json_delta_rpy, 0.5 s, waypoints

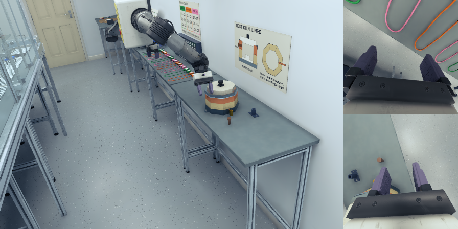R 260 -590 1034, -5 -62 -79, -100 8 -1, 48. L 170 522 952, 0 0 -100, 50 -87 0, 94. Base. Camera -164 -1836 1636, 16 86 -48, 96 -24 -12

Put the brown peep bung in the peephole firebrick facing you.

{"right": {"position": {"x": 91.8, "y": -79.5, "z": -96.4}, "rotation": {"roll": 3.3, "pitch": 0.2, "yaw": -20.1}, "grip": 0.39}, "left": {"position": {"x": 0.1, "y": 0.0, "z": 0.0}}}
